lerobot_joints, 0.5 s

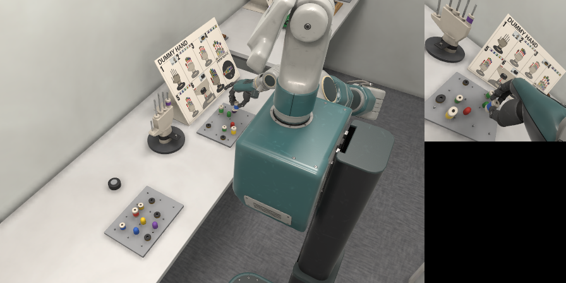R joints -38 52 28 100 63 -36 -7, 392 -503 868, 14 -1 -99, 99 -8 14, 13, tips 16 43 122, 23 71 127, 3 70 127, -16 134 108, -36 121 89. Torso joints 778. Base. Camera -84 523 1809, 35 -60 -71, -86 -50 0
{"j1.pos": -37.6, "j2.pos": 52.4, "j3.pos": 28.1, "j4.pos": 100.0, "j5.pos": 62.8, "j6.pos": -36.1, "j7.pos": -6.6, "grip.pos": 13, "thumb_x.pos": 16.4, "thumb_y.pos": 42.7, "thumb_z.pos": 121.9, "index_x.pos": 22.8, "index_y.pos": 70.9, "index_z.pos": 127.1, "middle_x.pos": 2.9, "middle_y.pos": 69.9, "middle_z.pos": 126.6, "ring_x.pos": -15.7, "ring_y.pos": 133.9, "ring_z.pos": 108.1, "little_x.pos": -35.9, "little_y.pos": 120.5, "little_z.pos": 88.9, "t1.pos": 777.6, "forward.pos": 0.0, "left.pos": 0.0, "turn_left.pos": 0.0}

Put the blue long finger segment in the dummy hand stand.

{"j1.pos": -31.3, "j2.pos": 55.6, "j3.pos": 27.0, "j4.pos": 109.6, "j5.pos": 53.5, "j6.pos": -45.8, "j7.pos": 7.7, "grip.pos": 0, "thumb_x.pos": 16.5, "thumb_y.pos": 46.7, "thumb_z.pos": 120.3, "index_x.pos": 22.5, "index_y.pos": 68.9, "index_z.pos": 126.8, "middle_x.pos": 3.3, "middle_y.pos": 67.4, "middle_z.pos": 125.8, "ring_x.pos": -16.2, "ring_y.pos": 134.1, "ring_z.pos": 108.1, "little_x.pos": -35.9, "little_y.pos": 120.2, "little_z.pos": 89.4, "t1.pos": 777.6, "forward.pos": 0.0, "left.pos": -0.1, "turn_left.pos": 0.0}
